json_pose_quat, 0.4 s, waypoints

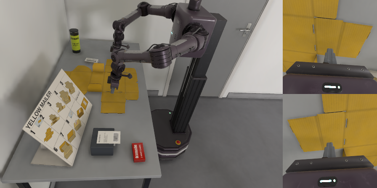R 527 -190 69, 15 7 -99, 0 100 7, 0. L 527 202 68, 15 -7 -99, 0 100 -7, 0. Base. Camera 498 1140 855, -13 -75 -64, -99 8 11
{"right": {"position": [0.527, -0.190, 0.069], "rotation": [0.075, 0.001, 0.997, 0.037], "gripper": 0.000}, "left": {"position": [0.527, 0.202, 0.068], "rotation": [0.077, -0.004, 0.996, -0.036], "gripper": 0.000}, "base": [0.000, 0.000, 0.000]}

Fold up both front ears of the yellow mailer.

{"right": {"position": [0.415, -0.211, 0.047], "rotation": [0.015, 0.001, 1.000, -0.001]}, "left": {"position": [0.415, 0.223, 0.047], "rotation": [0.019, -0.003, 1.000, 0.002], "gripper": 0.001}}
